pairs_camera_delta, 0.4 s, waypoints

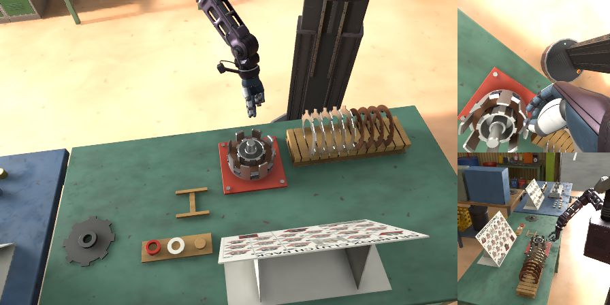R 72 -123 1027, 12 99 -5, 17 2 98, 11, tips 12 28 104, 20 51 105, 6 51 105, -9 34 55, -19 33 49. Base. Camera 912, -6 -58 -81

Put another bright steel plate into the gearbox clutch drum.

position x=+46 y=-1 z=-24 rotation rx=+16.9 ry=+19.0 rz=+7.6 grip=+1 thumb thumb_x=+0 thumb_y=+0 thumb_z=+1 index index_x=+0 index_y=+0 index_z=+1 middle middle_x=+0 middle_y=+0 middle_z=+0 ring ring_x=+0 ring_y=+0 ring_z=+0 little little_x=+1 little_y=+0 little_z=+0 | base forward=+0 left=+0 turn_left=+0.0
